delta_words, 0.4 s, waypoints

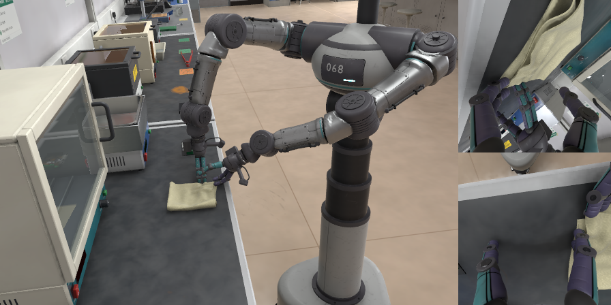R -108 558 956, -1 100 2, 8 2 -100, 83, tips 0 -50 96, 8 51 96, -8 50 97. L -81 532 879, -84 54 5, -48 -69 -55, 60, tips 0 36 96, 8 -35 97, -8 -35 97. Camera 569, -3 47 88, 100 6 0

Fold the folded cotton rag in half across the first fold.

R down 2 tipaway 1t500501500i500495501m500498500 L left 6 away 10 close 1t500500500i500500500m500500500
